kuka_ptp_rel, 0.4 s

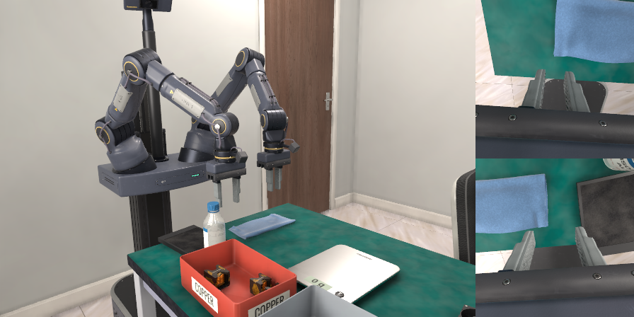R joints -17 56 0 75 -23 56 32, 557 -55 105, 1 0 -100, -1 -100 0, 52. L joints -8 48 -2 86 -24 51 21, 534 156 100, -1 0 -100, -2 -100 0, 24. Torso joints 461. Camera 1345 -615 431, -78 59 -20, 61 79 -3

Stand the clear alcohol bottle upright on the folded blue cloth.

R: PTP_REL {A1 4.04, A2 -2.68, A3 0.80, A4 -11.70, A5 1.66, A6 12.64, A7 -8.86}
R: GRIP(69.8)
L: PTP_REL {A1 4.15, A2 -10.08, A3 0.36, A4 1.25, A5 1.21, A6 6.93, A7 -7.38}
